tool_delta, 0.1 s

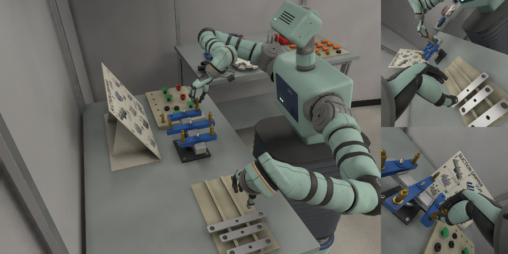R 13 601 1014, -10 99 1, -95 -9 -30, 5, tips 14 33 104, 17 53 106, 3 48 106. L 124 607 522, 0 100 0, 30 0 -95, 44, tips 13 -11 105, 17 -67 106, 3 -68 105. Base. Camera 750, -2 58 81, 100 3 0

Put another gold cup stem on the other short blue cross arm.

R500500502500499500495t500506498i500495499m500499499 L500500500500500500501t500500500i500500500 B500500500
